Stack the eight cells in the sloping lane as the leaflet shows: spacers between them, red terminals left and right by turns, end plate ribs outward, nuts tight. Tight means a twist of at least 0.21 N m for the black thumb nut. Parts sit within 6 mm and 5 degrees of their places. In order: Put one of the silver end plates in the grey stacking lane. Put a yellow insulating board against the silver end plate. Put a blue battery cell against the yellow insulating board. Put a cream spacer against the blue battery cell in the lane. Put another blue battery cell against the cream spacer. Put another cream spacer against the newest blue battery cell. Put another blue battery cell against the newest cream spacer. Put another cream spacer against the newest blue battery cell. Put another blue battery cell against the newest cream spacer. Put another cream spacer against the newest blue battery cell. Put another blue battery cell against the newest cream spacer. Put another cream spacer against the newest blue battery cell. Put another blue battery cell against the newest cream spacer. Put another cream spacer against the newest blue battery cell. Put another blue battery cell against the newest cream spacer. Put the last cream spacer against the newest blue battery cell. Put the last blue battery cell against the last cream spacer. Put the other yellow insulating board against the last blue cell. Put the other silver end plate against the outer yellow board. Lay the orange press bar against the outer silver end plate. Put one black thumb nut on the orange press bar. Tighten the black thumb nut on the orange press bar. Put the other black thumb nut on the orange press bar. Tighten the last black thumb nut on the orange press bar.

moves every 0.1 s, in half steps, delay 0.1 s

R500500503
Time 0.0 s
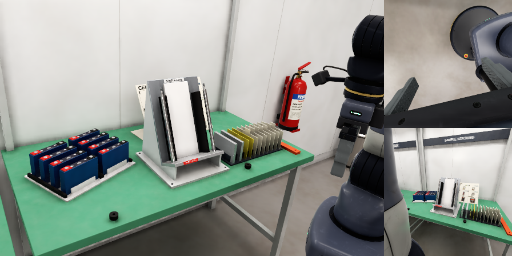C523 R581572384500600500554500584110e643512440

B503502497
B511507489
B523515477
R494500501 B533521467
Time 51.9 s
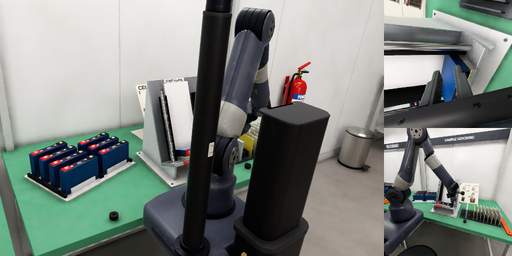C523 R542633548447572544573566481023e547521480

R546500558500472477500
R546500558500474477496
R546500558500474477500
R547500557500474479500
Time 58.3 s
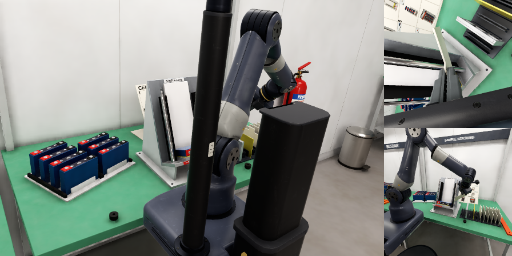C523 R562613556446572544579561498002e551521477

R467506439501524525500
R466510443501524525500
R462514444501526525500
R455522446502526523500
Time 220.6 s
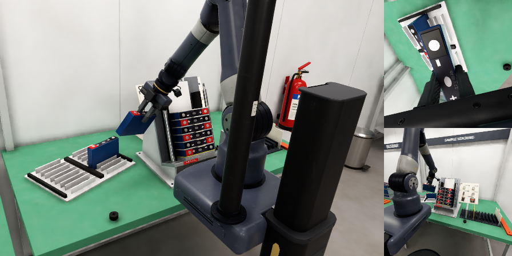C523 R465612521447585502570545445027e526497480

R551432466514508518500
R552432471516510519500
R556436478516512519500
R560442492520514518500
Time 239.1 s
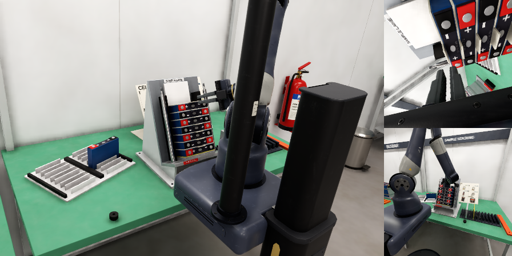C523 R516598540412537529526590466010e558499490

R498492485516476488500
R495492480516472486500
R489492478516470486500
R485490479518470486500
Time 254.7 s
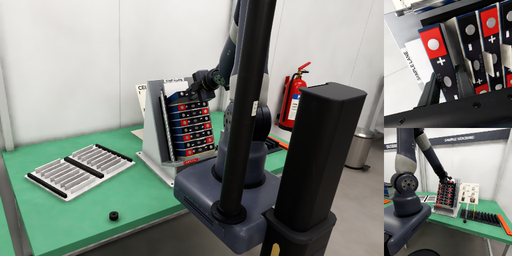C523 R507598554453558566533581452027e544492470

R494502507
R499498502
hold
hold
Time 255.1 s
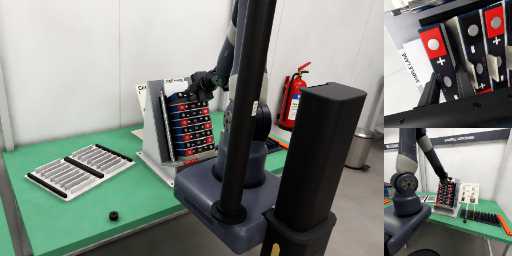C523 R506599556453558566533581452027e543493474

hold
hold
R501498498500500500515
R501498498500500500506
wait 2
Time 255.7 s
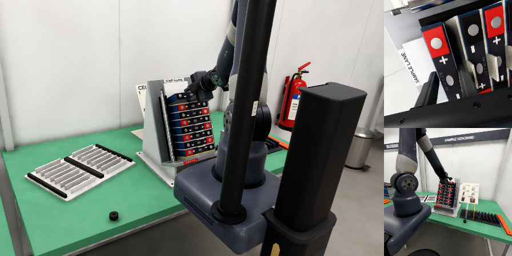C523 R506599556453558566534581452033e543493474

R503498497
R507488490
R516478480
R524470467
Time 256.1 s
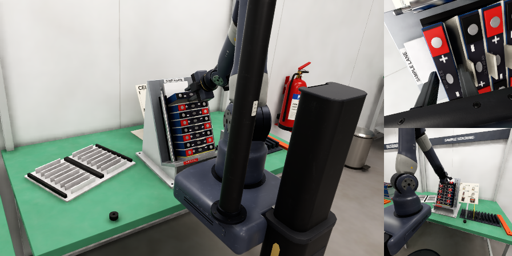C523 R506598555453558566533581452033e543493472

R525468463
R521474470
R511488484
R504494495
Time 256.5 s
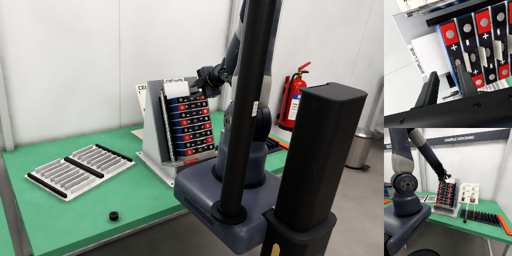C523 R511592548453558567533582453033e546491460

hold
R502500501
hold
hold
R504496499501496496500
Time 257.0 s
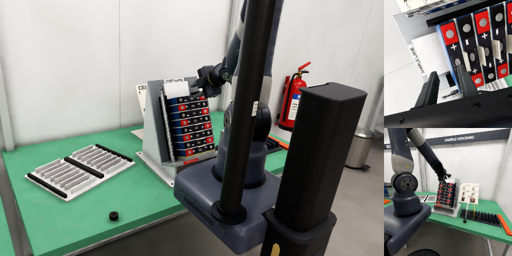C523 R511592548453558566533581452033e547491458

R511492499504492493500
R520486501507488490500
R528486506507484483503
R536488512506478479500
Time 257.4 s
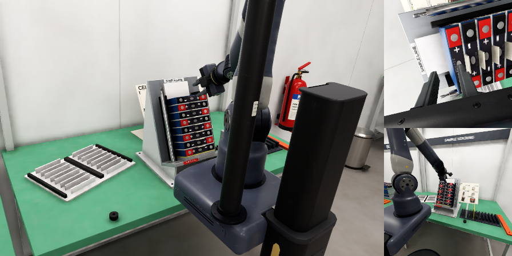C523 R514590548452559565542581458033e547491456

R544494521504476476493
R549502526503476476500
R552508529499476473493
R555518532497476472500
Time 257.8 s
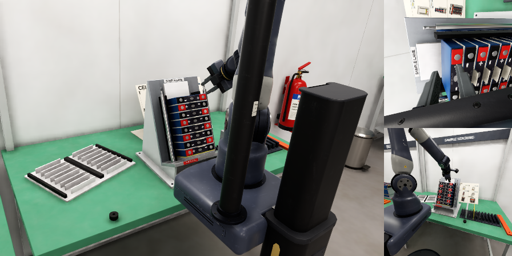C523 R524589552452566558562572470026e547491458

R557526534495476474497
R554530536493476473500
R551534539493476473500
R551538541493476473500
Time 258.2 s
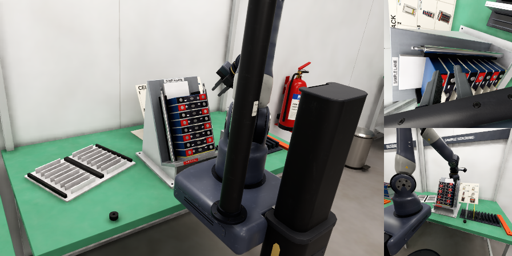C523 R536595560457577547580557480023e550492469

R549540541492476475496
R549544541492476475500
R551548541493476473500
R549550539492474475500
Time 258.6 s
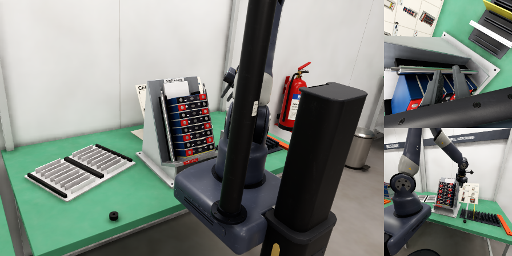C523 R547604569465587535591540493019e554496485

R549552539492472475500
R549554539492472477500
R548554536494474478500
R546556536494472478500
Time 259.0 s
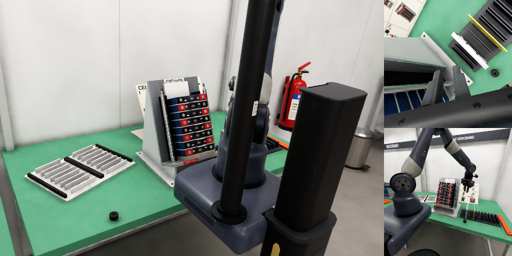C523 R557616578475594523597523512019e558504500

R542556535493472479500
R542558535491470481500
R543558531491470481500
R540558528491470481500
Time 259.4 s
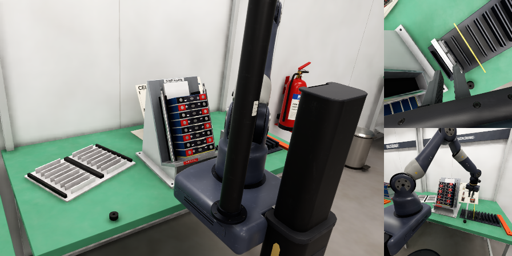C523 R567629585485598512594510532019e561514514

R533556524490470483500
R526556520490472485500
R520556516492474485500
R512554508494480490500
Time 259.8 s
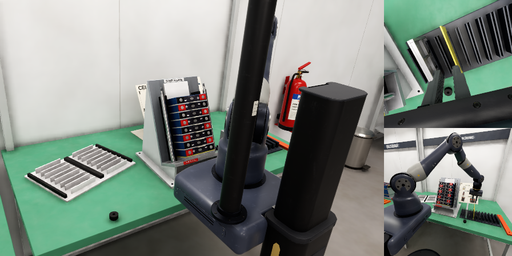C523 R574641591495600503586503551019e563526525

R508548502498488493500
R504546499
R502540501
R502532499500500500500
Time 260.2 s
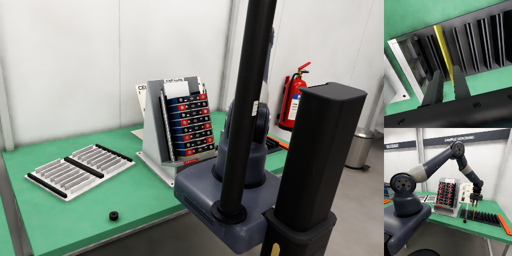C523 R575652592499600500582500558019e563535530

R501520498
R499510498
hold
hold
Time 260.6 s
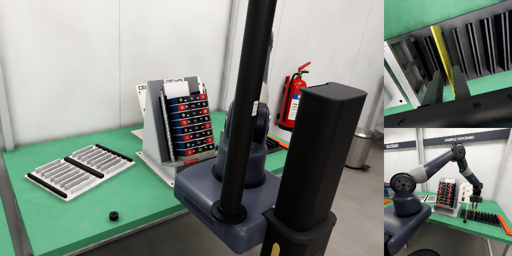C523 R575656592499600500582500558019e563538532

R501498498500500500481
hold
hold
hold
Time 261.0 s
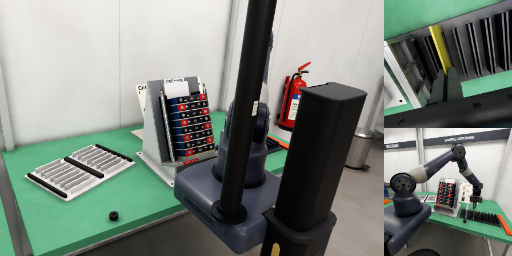C523 R576656592500600500581500558003e563538532

R499498498
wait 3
R499488498
R499476498
R499458498
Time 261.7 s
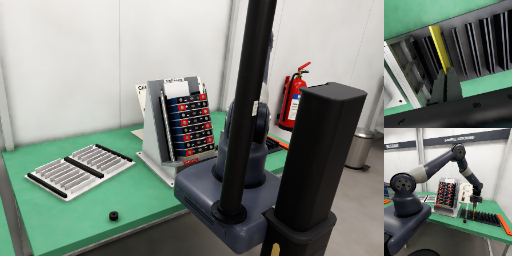C523 R576656592500600500582500558002e563538532

R499444498
R496434499501502502500
R494428500505506505500
R487424503512514510500
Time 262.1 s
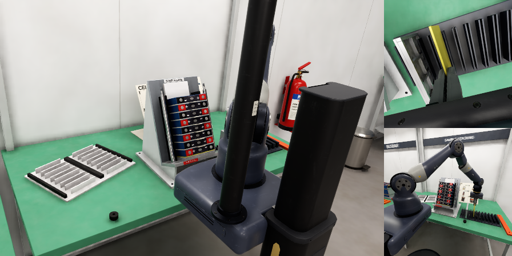C523 R575645592499600501582500557002e563531528

R478420506517518515500
R469416508520522518500
R463416506519524520500
R459416507521524520500
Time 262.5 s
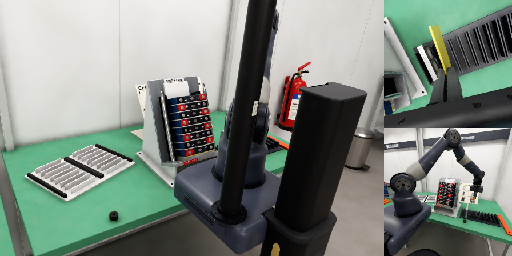C523 R571628593490599512588503547002e562520519

R458418509521522520500
R456414509521522522500
R454414508521522522500
R457414505519522522500
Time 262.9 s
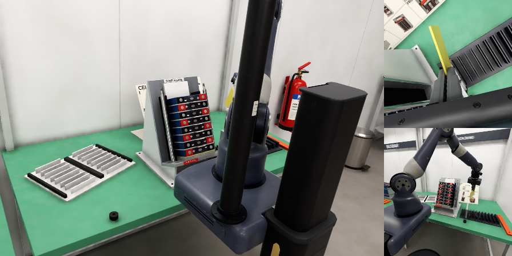C523 R561610595479593530594511531002e559509508

R460416501518520524500
R461414498518520526500
R463416492518522526500
R463418485515520527500
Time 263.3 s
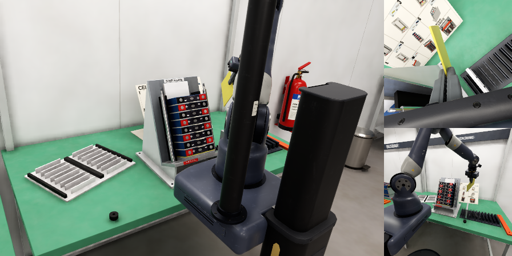C523 R552591596469583547595525518002e556501496

R460418481515520529500
R457424476515520529500
R452428470513520528500
R448442463508518529500
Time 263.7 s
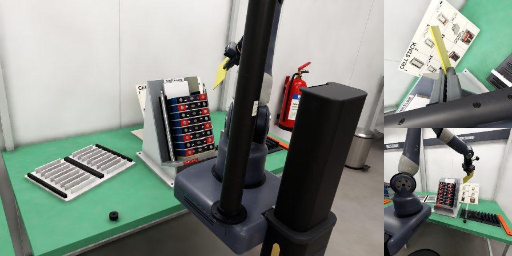C523 R544574592462569561590543507002e552495482

R443458457505516533500
R438476447501516534500
R436496439497514532500
R436514432491514533500
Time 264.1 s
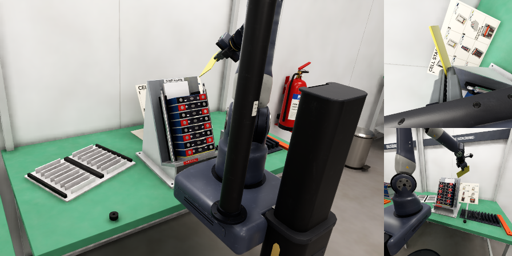C523 R531565583456557569578562498002e549492468

R443524430488514530500
R450532426486514529500
R457536422482516528500
R467540424480516528500
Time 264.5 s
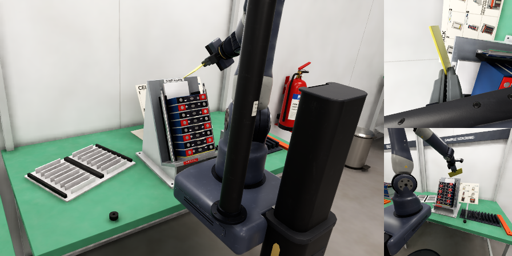C523 R519570567452552570561578484002e547491457

R476542429480516526500
R487544436480518521500
R494544440478518519500
R498536456484514514500
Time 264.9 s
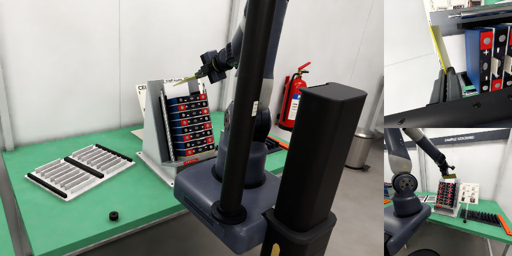C523 R513579552451554569542584465002e548491449

R499524473489510509500
R501512488
hold
hold
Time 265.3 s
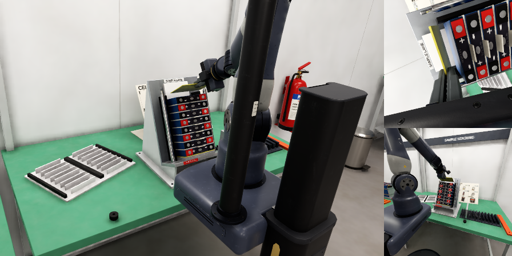C523 R513584545452556568532583454002e548491446

hold
hold
hold
R500500500
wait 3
R498506506
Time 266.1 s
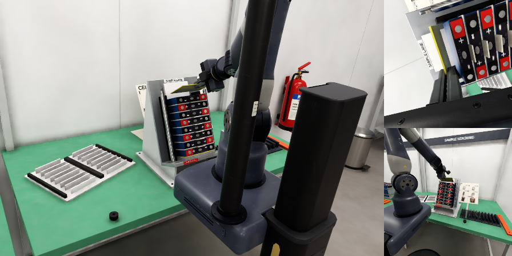C523 R513585545452556568532583454002e548491447

R497512510
R493518517
R490522520
R488524522
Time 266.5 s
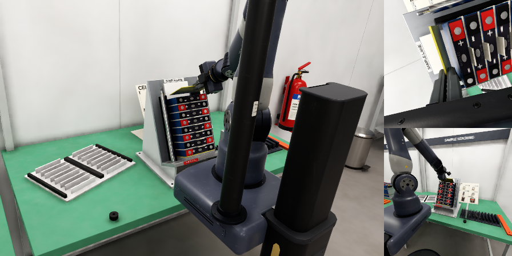C523 R512588547452556568532583454002e548491452

R486520521
R486516521
R486516521
R486516519
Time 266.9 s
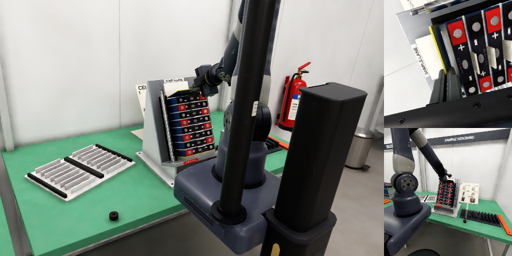C523 R509592552452556568532583454002e546491462

R487514515
R490510512
R493506509
hold
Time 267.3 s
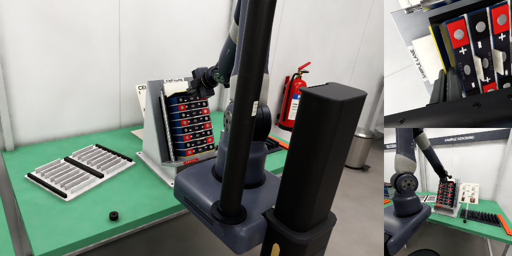C523 R506595555453556568532583454002e544492469

hold
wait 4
R501500498
hold
hold
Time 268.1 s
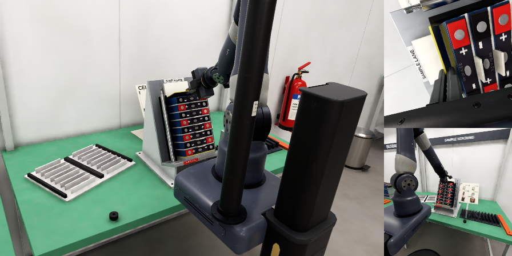C523 R506595556453556568532583454002e544492470

hold
R501500498500500500514
R501500498500500500507
hold
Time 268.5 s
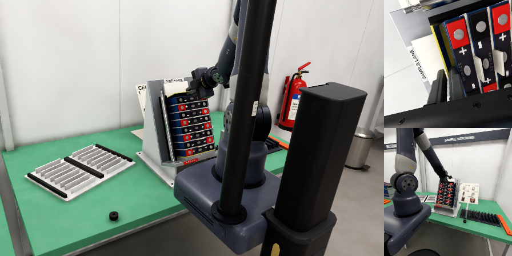C523 R506595555453556568532583454011e544492470

hold
hold
hold
R503496497
R510488488
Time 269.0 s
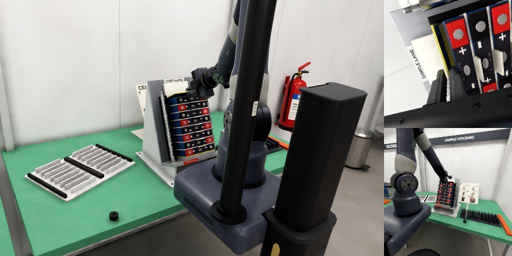C523 R506595555453556568532583454008e544492470

R516482480
R520478474
R517480478
R513486485
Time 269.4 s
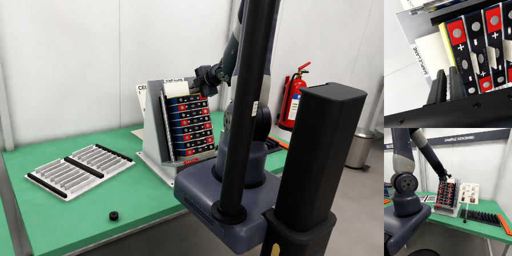C523 R509591551453556568532583454008e546491462

R506492493
hold
hold
hold
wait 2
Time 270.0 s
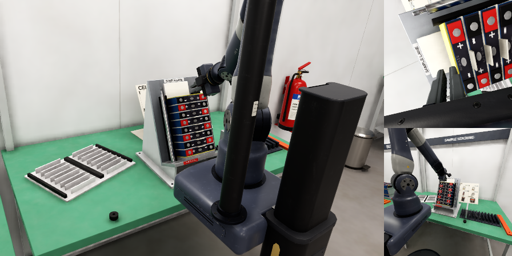C523 R510590549453556568532583454008e547491458

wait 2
R504498501497502503500
R510496501495506505500
R518496501490510506500
R525496501485514508500
R532500503483518510500
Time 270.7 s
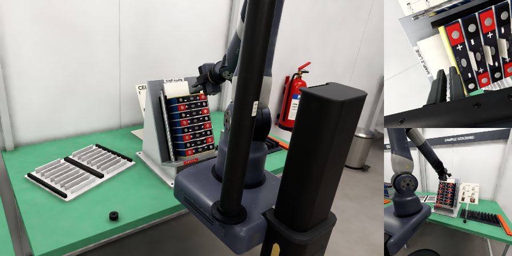C523 R512590549454557567528582450008e547491457

R538504504483520510505
R542508505481522509500
R543510508481522509509
R546516513479524507500
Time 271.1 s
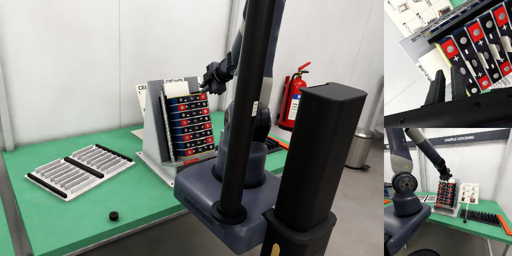C523 R520590550459563566514576436013e547491455

R547520517478524506505
R546524521478524504500
R546528523478526504504
R543532524478526504500
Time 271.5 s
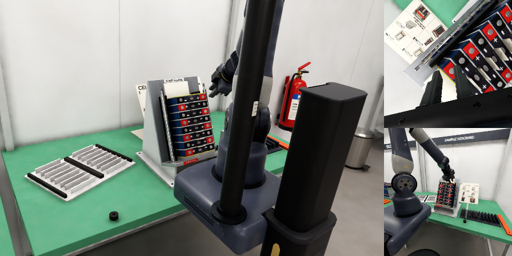C523 R530594554467572561498564424022e547491460

R542536528478526504505
R540540530478526504500
R541542530478526504500
R540546530478526504500
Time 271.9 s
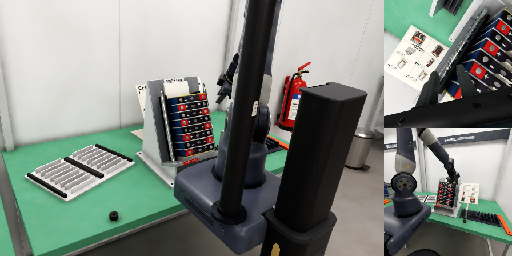C523 R539602560475580554480551416031e549493471

R537550531479528502500
R535552532479528502500
R535552532477528502504
R535554532477528502500
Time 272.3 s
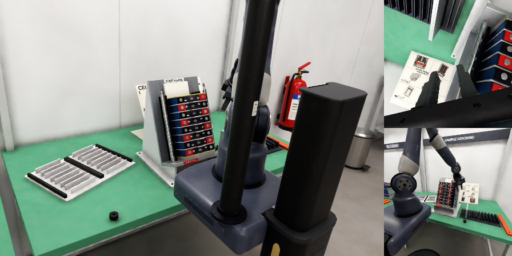C523 R547613567483588545462536415031e551497486

R530552533477528502497
R530554533477528500500
R531556531475528499500
R527554528476528497500
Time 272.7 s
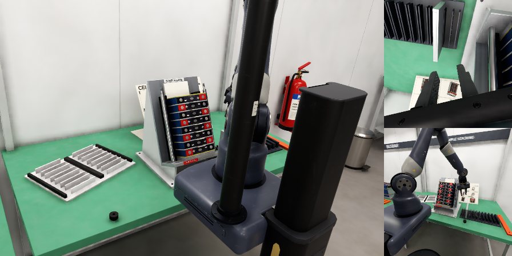C523 R554625574490595531445520419032e553505502

R524554525476528497500
R517552519478528498500
R516552517476528496500
R513548514478524496500
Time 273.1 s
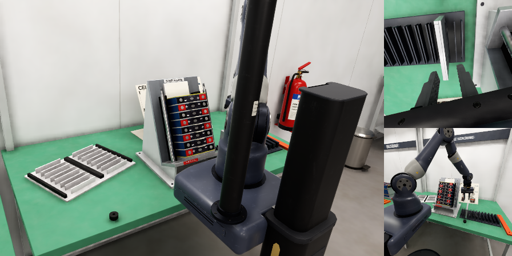C523 R559637580496599514429507430032e555515516

R510548509482522497500
R505546504488514497500
R502546501494506498500
R501544498
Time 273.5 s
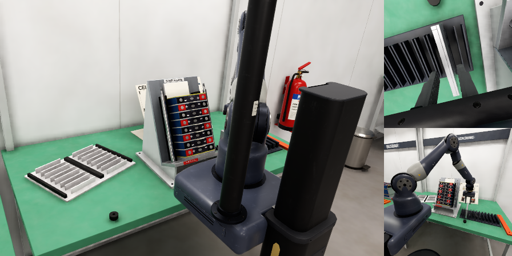C523 R561647582500600501419500441032e555526525

R502542499500502500500
R502530499
R501520498
R499510498
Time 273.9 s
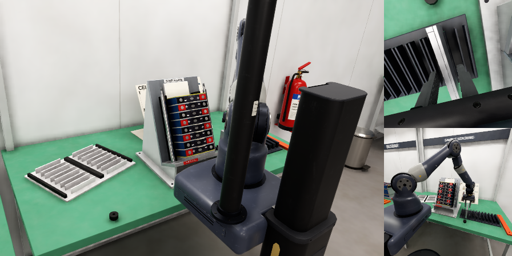C523 R562656582500600500418500442032e556532530

R498502499
hold
R501498498500500500468
hold
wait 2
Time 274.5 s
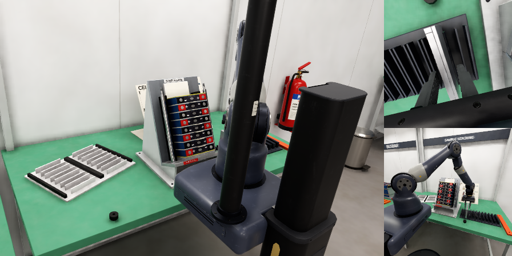C523 R562658582500600500418500442032e556533530

hold
hold
hold
hold
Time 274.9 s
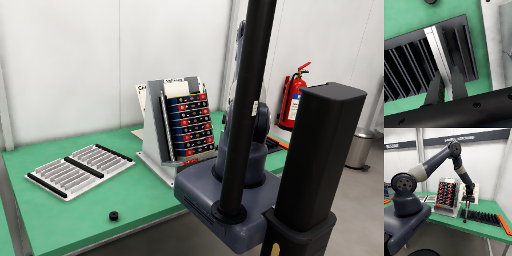C523 R562658582500600500418500442014e556533530

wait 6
R499488496
R499476496
R500458500
R499444502
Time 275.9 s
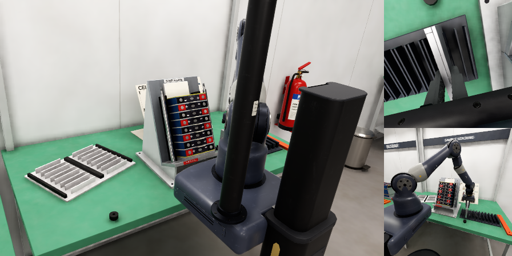C523 R562656582500600500418500442013e556531529

R496436501501496502500
R494432500505492504500
R491434502509486505500
R486436505515478506500
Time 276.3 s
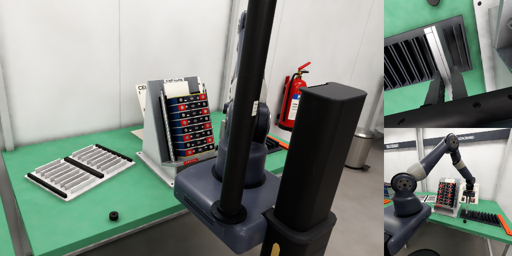C523 R561643583499600501420500440013e555523523

R476436504519472507500
R470434504521470508500
R466432503521472508500
R465430505521472506500
